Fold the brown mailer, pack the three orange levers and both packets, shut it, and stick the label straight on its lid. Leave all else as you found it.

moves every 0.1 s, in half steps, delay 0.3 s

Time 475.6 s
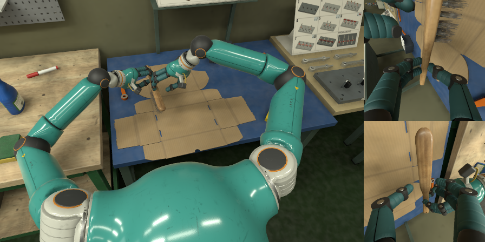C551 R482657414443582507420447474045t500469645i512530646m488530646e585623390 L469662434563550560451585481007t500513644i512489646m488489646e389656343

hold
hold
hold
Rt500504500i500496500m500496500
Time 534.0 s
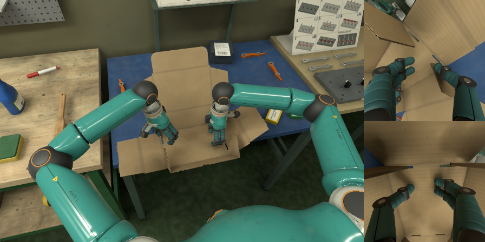C551 R535689381500600499525499403040t500471645i512528647m488528647e608633369 L490677372518598505414514549039t500529645i512472646m488473647e425629320

Rt500501500 L539522538500462513500
Rm500502501 L536526542501462511500
L526528545501466506500
L517530543500474500500
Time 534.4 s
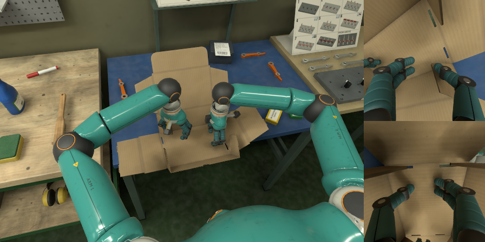C551 R535689381500600500525500403040t500471645i512528646m488528646e608633368 L499680379507600507403505522039t500528645i512472646m488473647e437629330

Ri500502502 L508520529501484498500
Lt500500501
Rm500501502
L498502503t500501500
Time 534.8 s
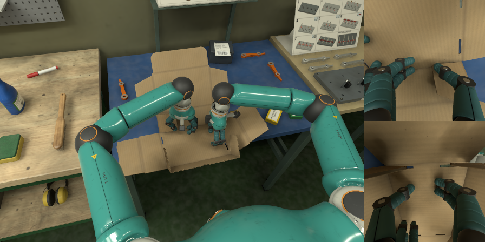C551 R534689381500600500525500403040t500471645i512528646m488528646e608633368 L503685387503600508400503503038t500528645i512472646m488473647e444630334

Lt500501500
L498496499498500499500t500504500i500497500m500497500
L502462481494494495500t500514500i500488500m500488500
L502424461490488490500t500525499i500480500m500480500e481462488
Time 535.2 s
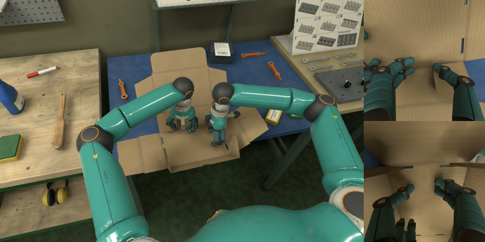C551 R535689381500600500525500403040t500471645i512528646m488528646e608633368 L503685387503600509400503502038t500528646i512472646m488473647e445631335

L499404456485482483500t500535497i500474500m500474500e477456485
Rm500501501 L493410460479474479500t500531498i500474500m500473499e475466483
L484434475472468474500t500525500i500472500m500472500
L473458489468462470500t500512502i500483500m500483500
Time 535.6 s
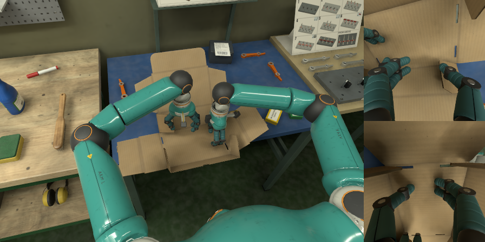C551 R534689381500600500525500403040t500471645i512528647m488528647e608633368 L503673381508600504400508495068t500544646i512460647m488460647e443627333

L465478496466460469500t500503502i500488499m500489499
L464486498467460467500t500503500i500495499m500495499
L464490500467460467500t500502499
Ri500502502 L465494503467460467500t500502499m500498500
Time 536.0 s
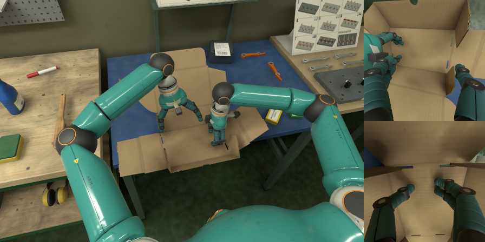C551 R535689381500600500525500403040t500471645i512528646m488528646e608633368 L500660376529595489408524468126t500574646i512430647m488430647e437623329

Rt500499500 L465496503467460467500
L465496503467460467500
L465498503467460467500e461524462
Rm500501502 L468500506469460468500
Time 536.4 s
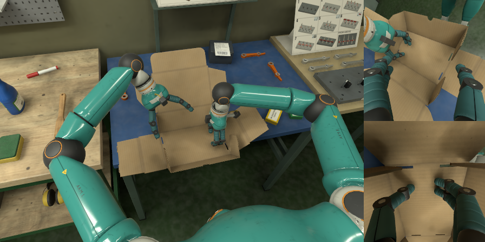C551 R534689381500600500525500403040t500471645i512528646m488528646e608633368 L493658375555581481430532436126t500575645i512426646m488426646e429629324

L471502508469458468500
Rm500501502 L477502510467460467500
L482510514468460466500
Ri500503502 L485514519468460466500
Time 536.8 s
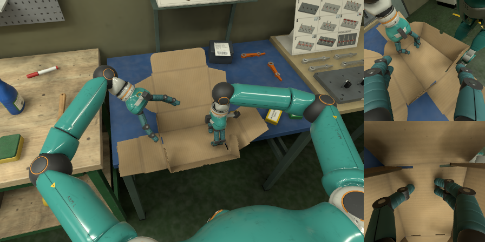C551 R535689381500600500525500403040t500471645i512528646m488528646e608633369 L486656375578561485461528412126t500575645i512426646m488426647e421635316

L493518522469460468500e485554463
L499522527467460467500e496574466
Rt500501500 L504526531467460467500e503582467
L504526528470462470500e504578465
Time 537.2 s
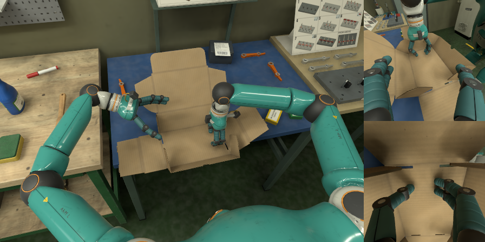C551 R535689381500600499525499403040t500471645i512527647m488528647e608633368 L483657379593538499495511401126t500575645i512426646m488427647e416642308

L504526508477476480500e503558467
L505528486486490492500e498534470
L508526476492498497500
L506526472494500498500
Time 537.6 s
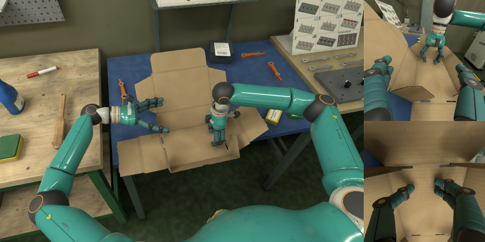C551 R535689381500600499525499403039t500471645i512528647m488528647e608633368 L484662384596518521523485404126t500575645i512426646m488427647e416661299

L507518468502502501500
Ri500504502m500502501 L508506463510500503500
Rt500499500 L510502460510500503500
L509502459507500500500
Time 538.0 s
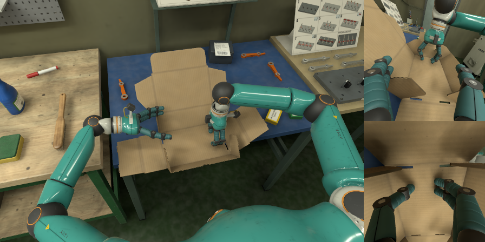C551 R535689381500600499525499403039t500472645i512528647m488528647e608633368 L486667377596517521524482405126t500575645i512426646m488425646e414664294

L508502460
L510502460498502499500
L510504460494502498500e486490469
L508510463m500502500
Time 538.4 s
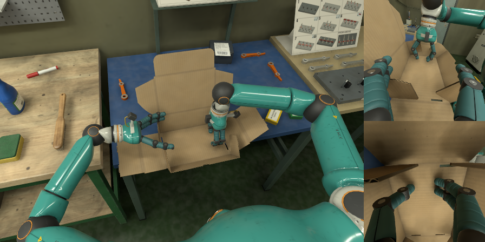C551 R534689381500600499525499403040t500471645i512528646m488528646e608633368 L488667368596517523525488404126t500575645i512426646m488425646e411665285

L505522476515500504500m500502501
L502530491532500507500
L500522500525500507500
hold
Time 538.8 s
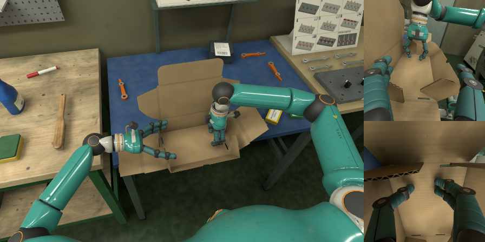C551 R534689381500600500525500403040t500471645i512528646m488528646e608633368 L490668361596517522524487404126t500575645i512426646m488426646e408663280

L500504503500500500500
hold
L499504504t500499501i500505501m500504500
Rt500500501 L498504506498500499500i500513500m500511499
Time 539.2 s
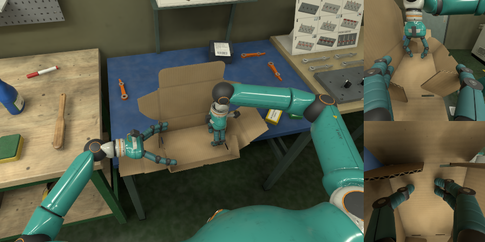C551 R534689381500600500525500403040t500471645i512528646m488528646e608633368 L490671360595518524524503403126t500575645i512426646m488427647e409667277

L500504507
L500504507497500500500t500499500i500510499m500510499
L500504507i500511500m500512500
L498504509498500499500i500512500m500513500
L500504507497500498500i500512500m500513500
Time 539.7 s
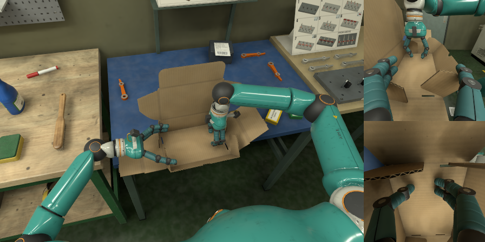C551 R534689381500600500525500403040t500471646i512528647m488528646e608633368 L490671361595517524524502403120t500575645i512439647m488437646e409667277

Rm500501502 L500504507i500512500m500513500
L501504508i500512500m500513500
L501504508i500512500m500513500
L501504508t500491502i500503500m500504500
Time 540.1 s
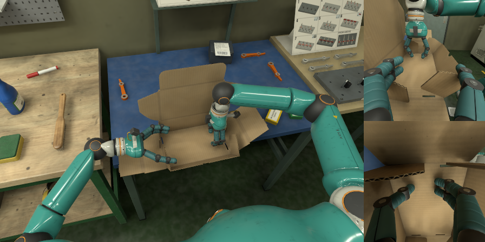C551 R534689381500600500525500403040t500471646i512528647m488528647e608633368 L490671362596517524524501403106t500575645i512453647m488451646e409667278

Rt500500499 L501504508t500477504i500510499m500511500
L501504508t500464503i500518497m500519498
Rm500501501 L500506510t500464500i500522496m500523496
L500506510t500470495i500520495m500521495
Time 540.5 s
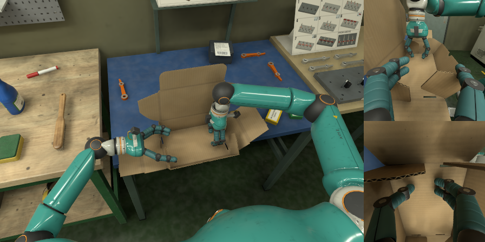C551 R534689381500600500525500403040t500471646i512528647m488528647e608633368 L490671362596517524524500403089t500568647i512462647m488461646e410667279

L501506508502500501500t500478494i500512497m500512497
L503504510t500479492i500503499m500504499
L503504510503500500500t500491497i500494502m500495502
L504504508t500502500i500489503m500489503
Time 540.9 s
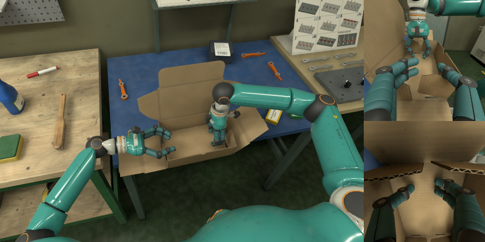C551 R535689381500600499525499403039t500471645i512528647m488528647e608633368 L490671363596518524524500403032t500532646i512483642m488483642e410667280

L501506508503500500500t500510503i500488504m500487504
L503508510t500511503i500490503m500487503
L501510511502500501500t500509502i500492501m500488502
L501512511502500501500t500507501
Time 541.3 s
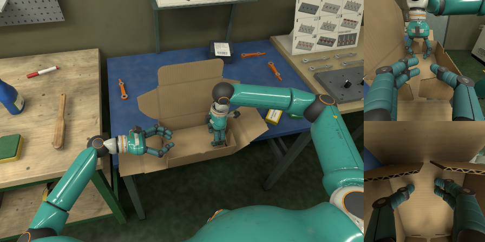C551 R535689381500600500525500403039t500471645i512528647m488528647e608633368 L491671364596517524524503403024t500522642i512479644m488482643e411668281

Ri500505502 L500514513503498500500t500506501i500496500m500490501
L502516514503498500500i500497501
L503516512504500501500t500504501m500491502
L501518511504500501500i500498500
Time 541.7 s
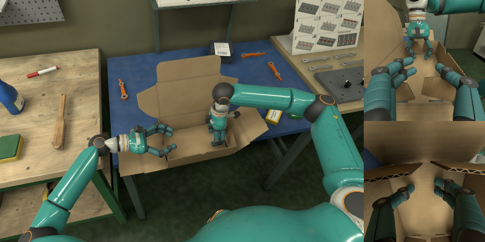C551 R535689381500600500525500403039t500471645i512527646m488527646e608633368 L492671365595517525524506403041t500532645i512470646m488476645e411668282

L501520511504500501500t500503500
Rm500502501 L501522511503500500500i500499500m500494500
L498526509500500500500
Ri500506502 L498532506t500503500
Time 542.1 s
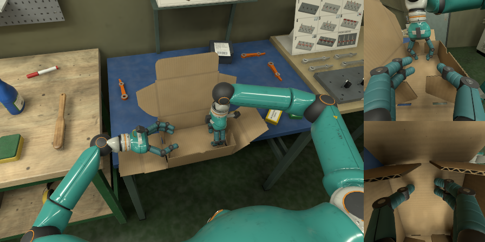C551 R535689381500600500525500403039t500471645i512527646m488527646e608633368 L493671367595517526524513404048t500534645i512467646m488472647e412670283

Rm500503502 L496532505
hold
L494532505
hold
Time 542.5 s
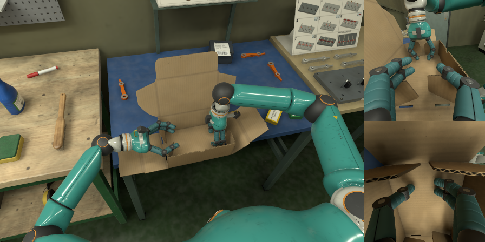C551 R535689380500600500525500403039t500471645i512527646m488527646e608633368 L494671367595517527524515404047t500533645i512467646m488472646e413670283

Lm500494501
Ri500507503e501530498
Re500552497
Rm500504502e496564495
Re495568491
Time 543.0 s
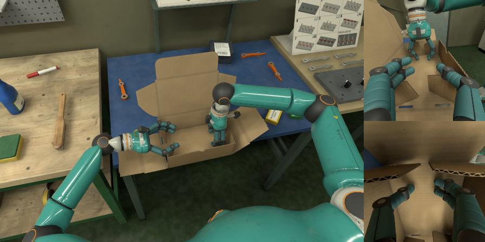C551 R535689380500600500525500403039t500471645i512527646m488527646e608634368 L494671367595518527524515404047t500533645i512467646m488472646e413670283

Re493568490
Ri500508502e491564488
Ri500508503
Rm500505502
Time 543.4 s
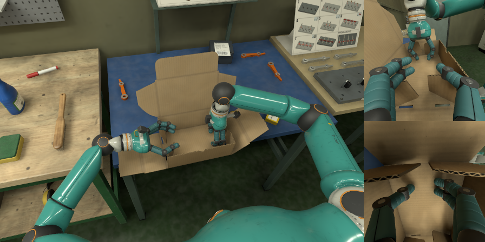C551 R534689380500600500525500403039t500471645i512527646m488527647e606646367 L494671367595518527524515404047t500533645i512467646m488472646e413670283

hold
hold
R498504506500500500500
hold
Rm500503501
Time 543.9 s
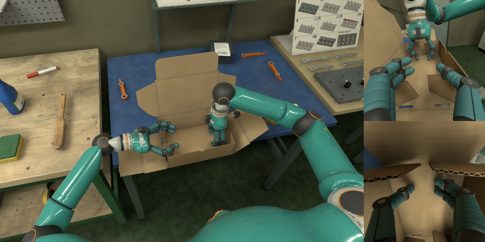C551 R534689381500600500525500403039t500471645i512527647m488527647e605649367 L494671367595518527524515404047t500533645i512467646m488472646e413670283

R499506502i500505500m500499499
R498502503500500500500m500498499
Ri500504500
Ri500502500m500498499
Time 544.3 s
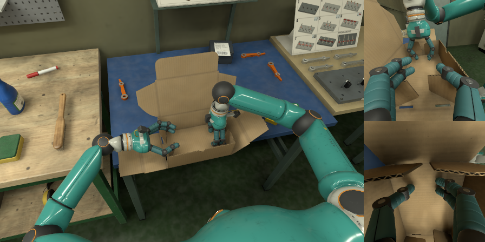C551 R534688381500600499525500403042t500471645i512530648m488531648e605649367 L494671367595518527524515404047t500533645i512467646m488472646e413670283

Ri500496499
Ri500494498
Rt500490501i500504499m500509500 L493530502i500499500
Rt500485500i500511499m500514500 L493530500492500497500i500498500m500493500
L494528495490500497500m500492500
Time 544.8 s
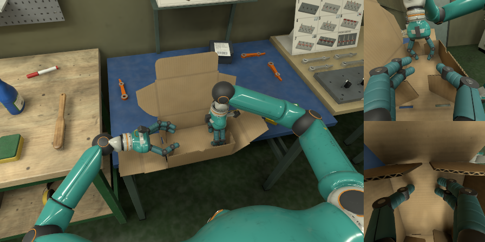C551 R534688381500600500525500403042t500471645i512532648m488528647e605649367 L494671367595518527524515404047t500533645i512467646m488472646e413670283

Rt500492500 L495528494490500497500i500498500m500491500
R499496502e503488502 L494526495t500505500i500498500m500490500
R501484498501500498500e510464507 L495524496492500497500t500506501m500490500
R502470497e510452507 L495520496t500507501m500490500
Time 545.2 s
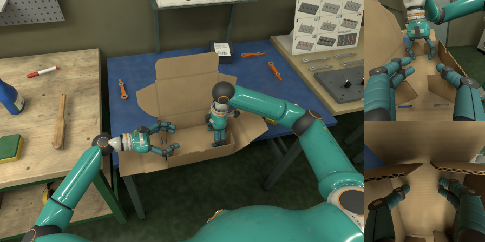C551 R534688381500600500525500403062t500459645i512539647m488539647e605649367 L494671367595518526524513404047t500533645i512465646m488472646e412670283

R500454497500502500500e504458505 L496518499t500507501m500490500
R502432501 L494514501t500507500m500491500
R508408503 L496512502t500506500m500492500
R519396505496504502500 L496512502
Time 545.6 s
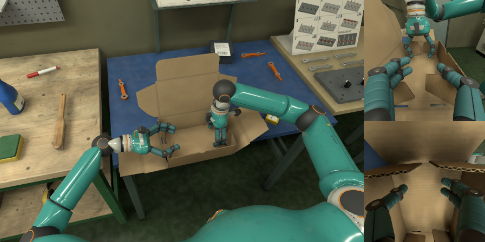C551 R535683380500600501525501403068t500456646i512542646m488542647e606641368 L494671365595518526524510404053t500535646i512464646m488466646e412669282

R532402504490514507500 L496512502
R550422503481526515500 Lt500497500i500502500m500501500
R566450503475538523500 Lt500491499i500506500m500507500
R574472502468544528500 Lt500484497i500511498m500512498
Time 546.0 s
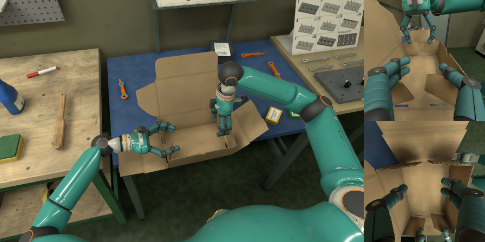C551 R537666381499600500523500403068t500456646i512542646m488542647e606633369 L494671365595518526524509403060t500540646i512464646m488461646e412669282

R574478502466544527500 Lt500485497m500512498
R574480502466546527500 Lt500494499i500504499m500504499
R576486500468546528500e601512447 Lt500503501i500498501m500498501
R577498499468546528500e606512435 Lt500507502i500495502m500494502
